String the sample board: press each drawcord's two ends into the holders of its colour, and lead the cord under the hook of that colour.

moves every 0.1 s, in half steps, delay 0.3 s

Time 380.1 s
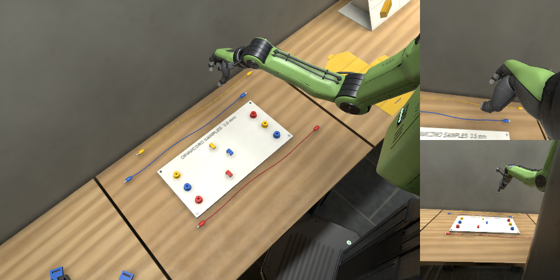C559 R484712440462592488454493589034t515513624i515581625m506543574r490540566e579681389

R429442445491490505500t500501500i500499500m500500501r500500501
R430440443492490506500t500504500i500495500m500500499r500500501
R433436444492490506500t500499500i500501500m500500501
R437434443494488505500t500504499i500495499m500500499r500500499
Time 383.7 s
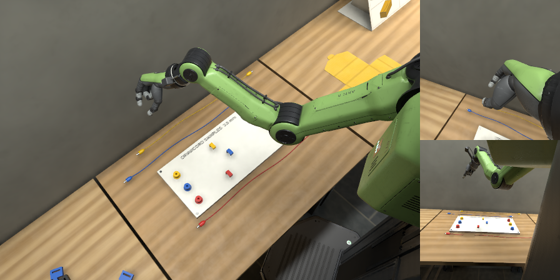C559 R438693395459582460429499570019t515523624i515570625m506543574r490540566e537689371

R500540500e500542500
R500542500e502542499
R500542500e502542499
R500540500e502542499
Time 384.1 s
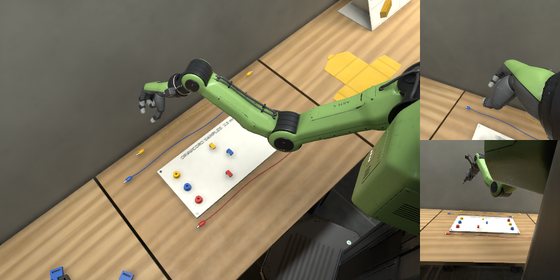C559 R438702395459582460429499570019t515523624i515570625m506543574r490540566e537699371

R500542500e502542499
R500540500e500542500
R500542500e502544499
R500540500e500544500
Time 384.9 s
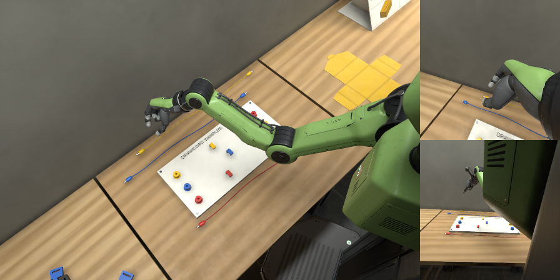C559 R438720395459582460429499570019t515523624i515570625m506543574r490540566e537715371

R499512498
hold
hold
hold
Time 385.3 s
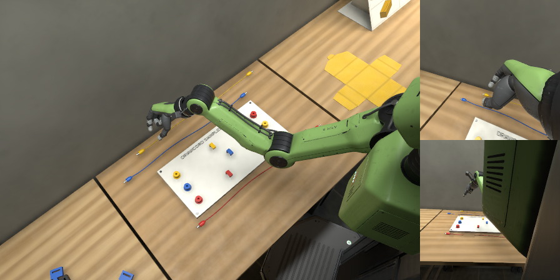C559 R438726395459582460429499570019t515523624i515570625m506543574r490540566e537723372

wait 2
R500504500
R500514500e502516499
R500530500e500534500
R501544502e502546499
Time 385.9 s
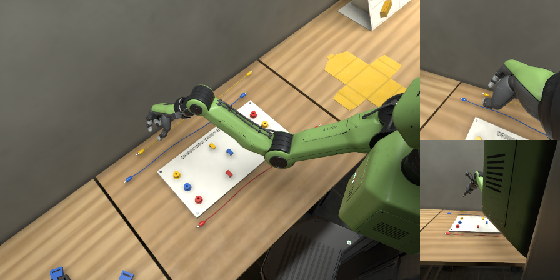C559 R438726395459582460429499570019t515523624i515570625m506543574r490540566e537723372

R500552500e504548499
R500550500e504546499
R500546500e502544499
R500542500e502544499
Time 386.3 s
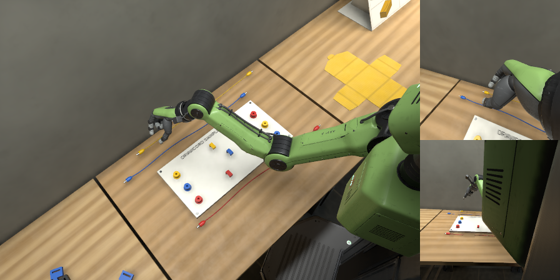C559 R438732395459582460429499570019t515523624i515570625m506543574r490540566e537729372

R500534500e498540501
R500516500
hold
hold
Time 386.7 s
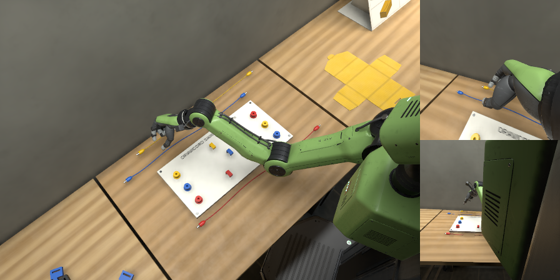C559 R439744395459582460429499570019t515523624i515570625m506543574r490540566e537741372

hold
hold
hold
R500508500e500512500
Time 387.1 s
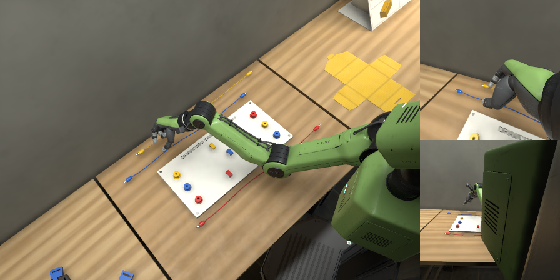C559 R438744395459582460429499570019t515523624i515570625m506543574r490540566e537741372

R500524500e500528500
R500538500e502540499
R500546500e503544497
R500548500e503544497
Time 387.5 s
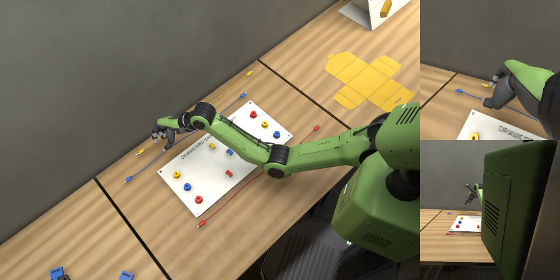C559 R439747395459582460429499570019t515523624i515570625m506543574r490540566e537744372

R500542500e502542499
R500528500e497536500
hold
hold
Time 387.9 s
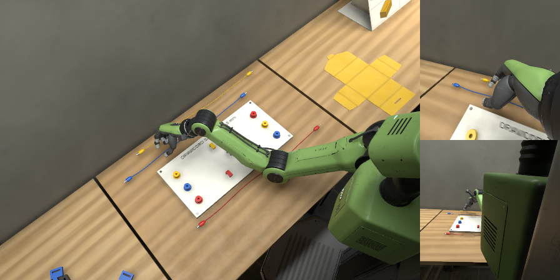C559 R439757395459582460429499570019t515523624i515570625m506543574r490540566e537753371

hold
R499502498500500500500
R500502500
R498502501
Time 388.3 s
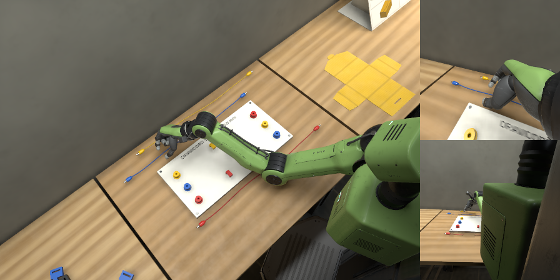C559 R439758395459582460429499570019t515523624i515570625m506543574r490540566e537756372

R491504505
R481506508498502501500
R475508510498504501500t500505499i500495499m500500499r500500499
R472510510t500500501i500499500m500501500
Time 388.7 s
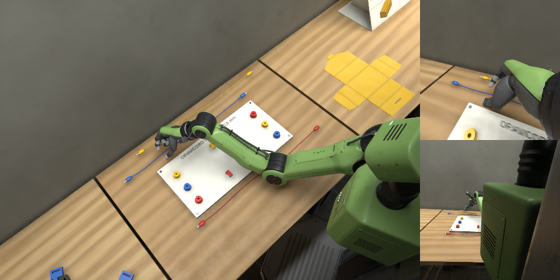C559 R438759395459582460429499570019t515523624i515570625m506543574r490540566e537756372

R470510511498502501500t500506499i501494499m500500499
R468512511498504501500t500498501i500502501m500500501
R465510514498504501500t500499500r500500501
R465512514498504501500t500498501i500502501
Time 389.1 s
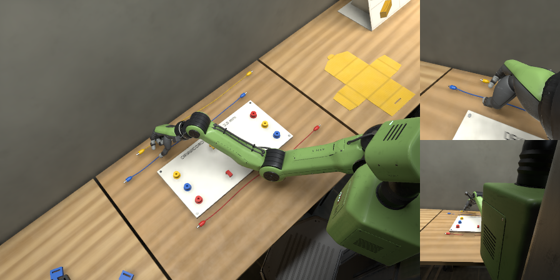C559 R432761397458582460430499572016t515525624i515568625m506544574r490540566e534751374

R466512515498504501500
R467512514498504501500i500499500
R470508514498504501500
R473508512
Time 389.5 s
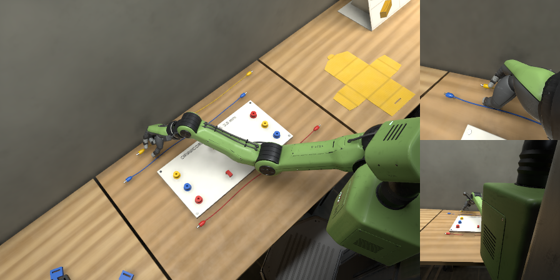C559 R424763400457581460433500574017t515524625i516569626m506543574r490540566e530744377

R476506512500502500500
R482504510
R491502505500502500500
hold
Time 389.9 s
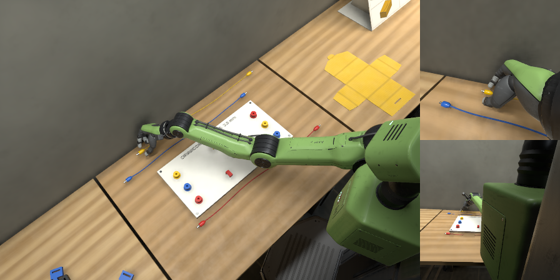C559 R418765402456581461434500575016t515525625i516569626m506543574r490540566e527738379

hold
R500502503
R500506503
R497510503
R497514503500502500500
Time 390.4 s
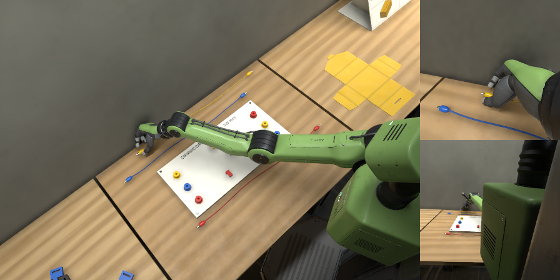C559 R416765403455580461435500576016t515525625i516569626m506543574r490540566e525733380

R495514504i499501500
R495518504
R495518504
R495518504498502501500i499505500
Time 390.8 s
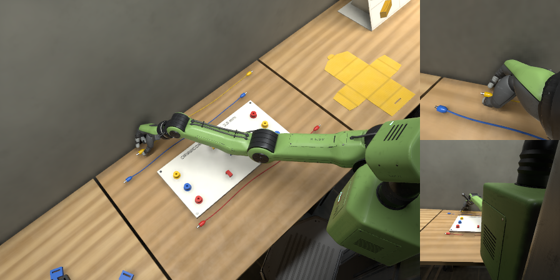C559 R416767403455580461435500576016t515525625i516567626m506543574r490540566e525732381

R494516502i499508500
R496518501i498510500
R496514501i498512501
Ri498515501m499501501
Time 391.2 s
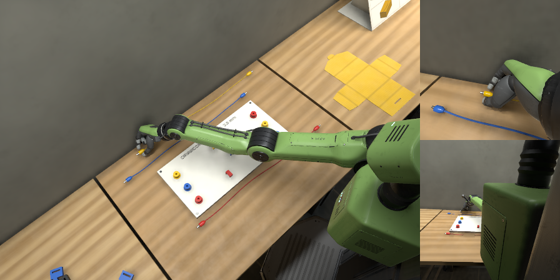C559 R415769404453580462435498576013t515525625i516562625m506543574r490540566e524731381

R496514501i497517502
Ri497519502m499502501
R496512501i496521501
Ri496522501
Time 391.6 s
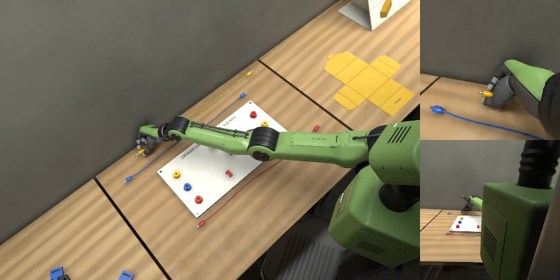C559 R415770404452580463436496576011t515525625i517559624m506542574r490540566e524729382

Ri496523500m500502503
Ri495525500
Ri495526500m500503503
Ri495529500m500503503
Ri494530500
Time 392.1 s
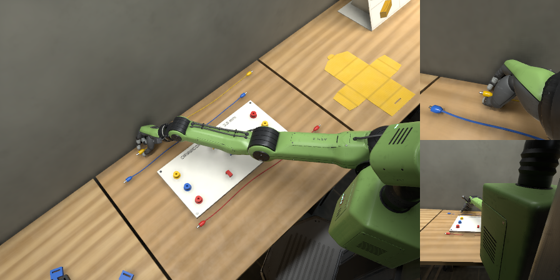C559 R415770404452580464435495576012t515525625i517560624m506542573r490540566e524729382

Ri494530499m500503504
R492514512499500498500t500503500i494526500 B500500500
hold
R492512509t498504499i494526499m500504504
Rt496504499
R492512509t496504499
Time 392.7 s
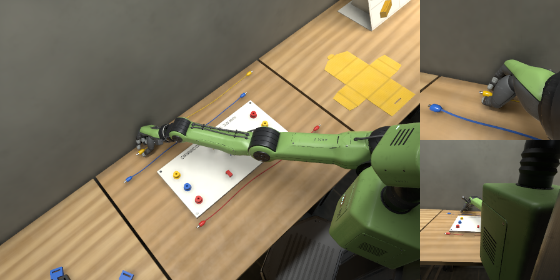C559 R415770404451580466434492575012t518525625i515563625m506542573r490540566e524730382

R489516512497500497500m499505505 B500500500
Rt496502500
Rt494502500
R490514510t493502500
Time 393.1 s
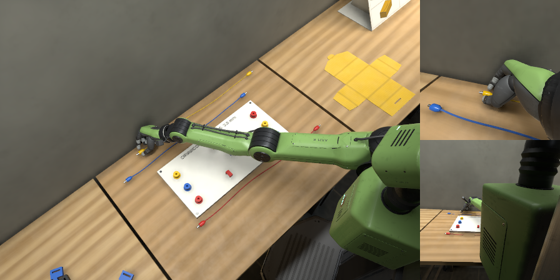C559 R415771404450580467434489574009t518528624i516561625m507542573r490540566e524730382

R490514510493502495500t492502500m499506506
Ri494527500
Rt491501500i494528500
R489514512493502495500t490501499m499506507
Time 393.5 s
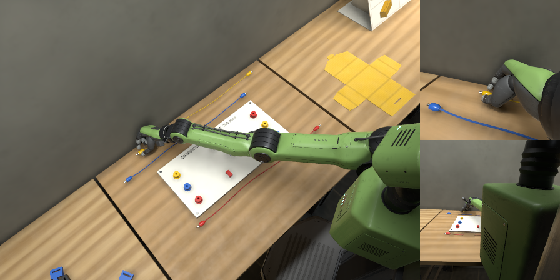C559 R415771404450580467434489574008t519529624i516561625m507542573r490540566e525732382

Rt490500499m499507507
R490514510493502495500t489500499i495525499
hold
R489512509t488500499i495524499m499508507
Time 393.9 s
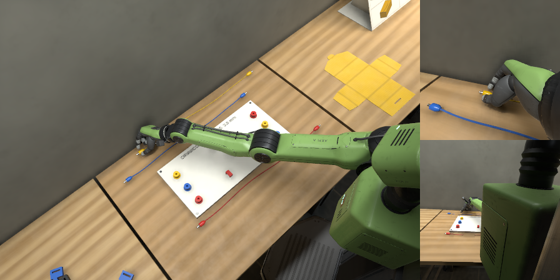C559 R415770404450580467434490575009t518529625i515564626m507542573r490540566e525732381

hold
Rt487500499m499508508
R491510508t487499499
R491510508494500492500i495524499
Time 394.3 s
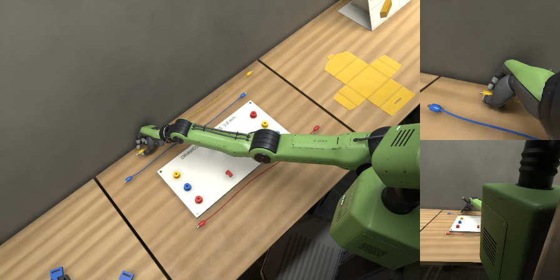C559 R415770404449579467435490575009t518529624i515563625m507543573r490540566e525732382

Rt486499499m498509509
hold
R491508505t486498499
R491508505493500495500t486497499m499510508
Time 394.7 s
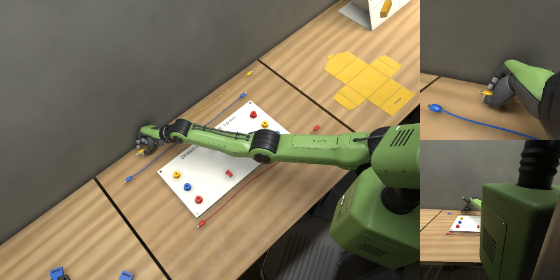C559 R415770404450580466435490575008t517530624i515563625m507543573r490540566e525732381

R491506505494500492500t486496499
Rt485496499
R491502505t486495500m500509508
R491500505t486494500
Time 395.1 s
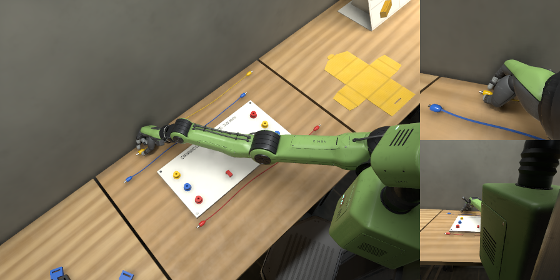C559 R416771404450579465435492576008t516531624i516564625m505543574r490540566e525733381

R493498503497498493500t486493500m500509508
R493498503t487492500
R493494503t488490500
R494492505t488489501m500508507 B500500498
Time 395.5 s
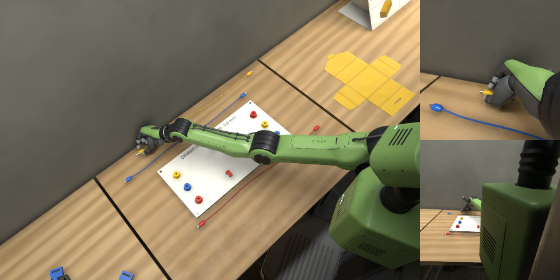C559 R416770404451580465435493575008t514532623i515566625m505544574r490540566e525733381

R494488505t489488501m500507507
R494486505497500497500t490487501i495518499 B500500500
Rt491486501i496517499
R494488508t493486501i496515499
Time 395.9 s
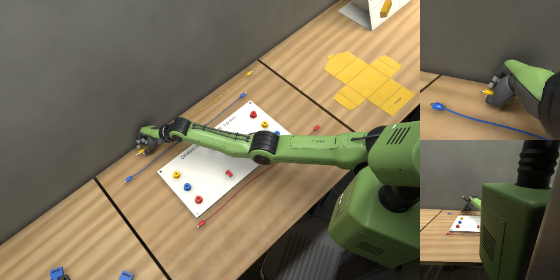C559 R416770403453580464434495575009t512533623i514568626m505545576r490540566e525734381

Rt494486501i496514499
Rt496487502i497512500
Rt497487502i497511500m500506504
Rt498488502i497510500m500505504
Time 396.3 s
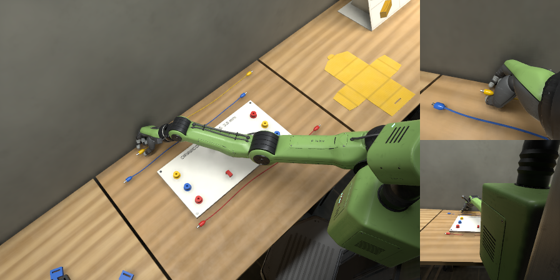C559 R416770403453580463434497575014t510529623i514571626m506546577r490540566e525734380

Rt499490501i498508499
Rt500490500i498509499m500504503
R494486508502498499500t500492500i498509499
R495480507t501495500
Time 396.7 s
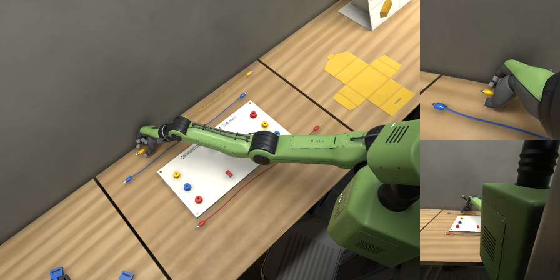C559 R416770403454580463434497575021t511523625i514572626m506546577r490540566e525734380

R497478505t501500500i498510500m499503503
R498476501500498500500t503507500i498510500m499502502
Rt503509499i498509500
Rt503508499i499507500
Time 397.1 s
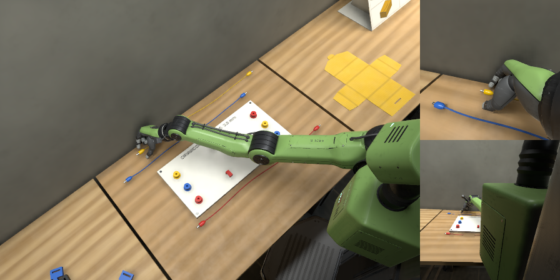C559 R416769403455581463434497575028t511515625i514570625m507546577r490540566e525734380

R496488501500500500500m499501501
Ri499505500m499500500
R494488499
R492490499i500504500
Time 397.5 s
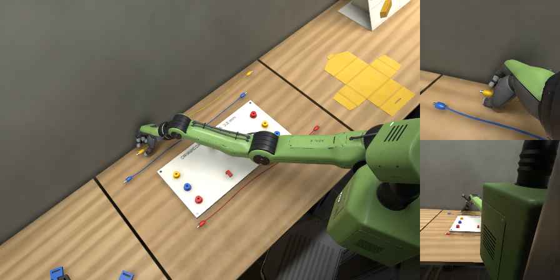C559 R417768403455581463434498575020t515524624i514572626m506547577r490540566e526735380

R490494500500500500500m500499500
R487496500i500504500m500499499
R486500499497502500500m500499499
R486502499m500499498
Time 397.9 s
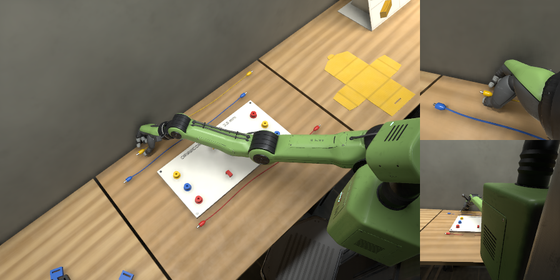C559 R417768403455581462434498575018t515525624i514569625m506546577r490540566e525733380

R487504497
Ri499513500
Ri499515501m501500500
Ri499518501
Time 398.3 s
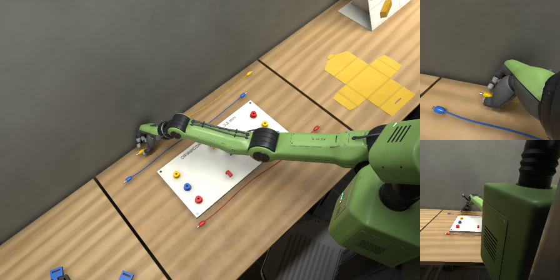C559 R416768404453580463435498576013t515525624i515562625m506543573r490540566e524731381

Ri499520502m500501501
Rt500502500i498520502
R494502487495498494500i498521502m500501502
R499502480493498495500i498522501m500501502
R500502482493500498500
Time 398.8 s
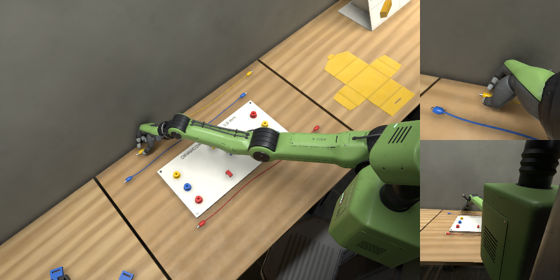C559 R416768404453580463435496576012t515525624i516560624m507543573r490540566e524731381

R499502480491502502500i499519500
R497502484492504506500i498515500
R497500487492504509500
R497500490492506509500i499507499
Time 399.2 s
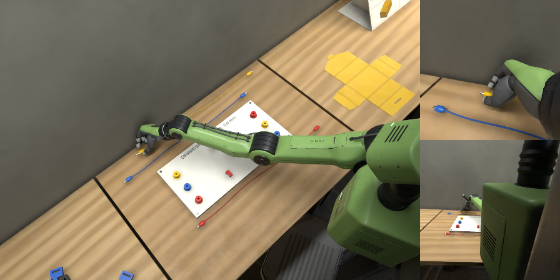C559 R416768403451579462436497577016t515527624i515572626m507544575r490540566e526737380

R498500491490506510500i499503499m500500499
R499500493492506509500i499500500
R501500494494504508500i499497500
Ri500495500
